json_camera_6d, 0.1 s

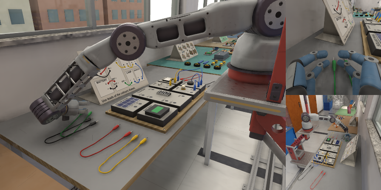R -293 51 970, 19 -1 98, 98 7 -19, 22, tips 18 -20 130, 18 18 128, -18 18 147, -18 -18 147. Base. Camera 451, -1 -93 -37
{"arm": {"position": [-0.293, 0.051, 0.970], "rotation": [0.065, -0.998, -0.024, 0.979, 0.068, -0.192], "gripper": 0.022, "thumb": [0.018, -0.020, 0.130], "index": [0.018, 0.018, 0.128], "middle": [-0.018, 0.018, 0.147], "ring": [-0.018, -0.018, 0.147]}, "base": [0.000, 0.000, 0.000]}

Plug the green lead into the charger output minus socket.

{"arm": {"position": [-0.294, 0.057, 0.973], "rotation": [0.062, -0.998, -0.024, 0.981, 0.065, -0.184], "gripper": 0.022, "thumb": [0.018, -0.020, 0.130], "index": [0.018, 0.017, 0.128], "middle": [-0.018, 0.018, 0.147], "ring": [-0.018, -0.019, 0.146]}, "base": [0.000, 0.000, 0.000]}
